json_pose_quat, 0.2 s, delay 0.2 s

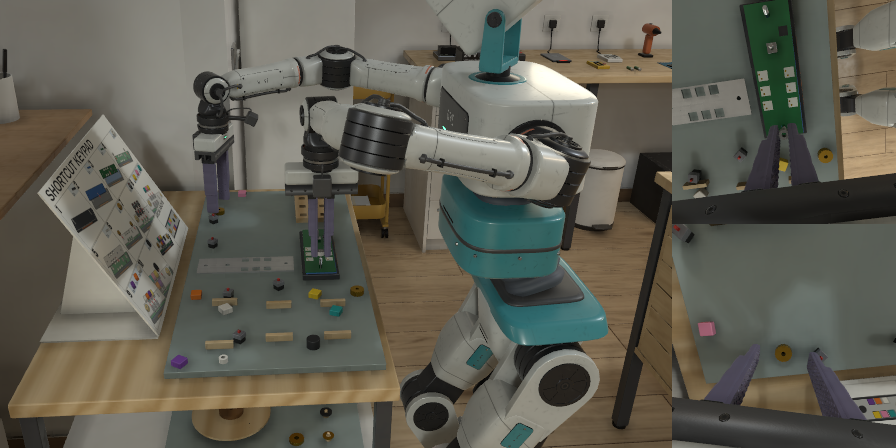R 600 -265 45, 0 -1 -100, 26 97 0, 66. L 387 42 71, 0 0 -100, -100 0 0, 12. Base. Camera 460 1183 653, -8 -90 -42, -100 8 1
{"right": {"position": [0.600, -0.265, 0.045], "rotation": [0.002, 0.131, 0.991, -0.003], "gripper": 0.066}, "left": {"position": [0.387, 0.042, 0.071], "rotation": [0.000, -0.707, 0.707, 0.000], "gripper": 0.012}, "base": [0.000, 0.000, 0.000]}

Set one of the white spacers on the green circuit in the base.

{"left": {"position": [0.387, 0.043, 0.067], "rotation": [0.000, -0.704, 0.710, 0.000], "gripper": 0.009}}
